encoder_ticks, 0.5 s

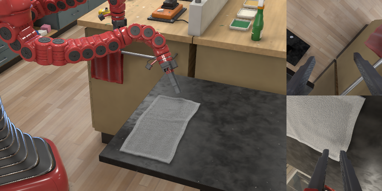R joints 43 29 -20 5 -38 -30 26, 731 -497 804, 18 -59 -79, 62 69 -37, 22. L joints 12 37 -26 4 19 -40 47, 592 -106 891, 0 0 -100, 0 100 0, 80. Torso joints 479. Camera -1 -1878 1702, 33 80 -51, 93 -38 0
2536,2373,1825,2103,1621,1707,2342,22,2188,2470,1751,2096,2265,1596,2588,80,479

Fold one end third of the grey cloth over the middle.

2576,2352,1860,2156,1819,1690,2288,22,2189,2470,1751,2097,2264,1596,2588,80,479
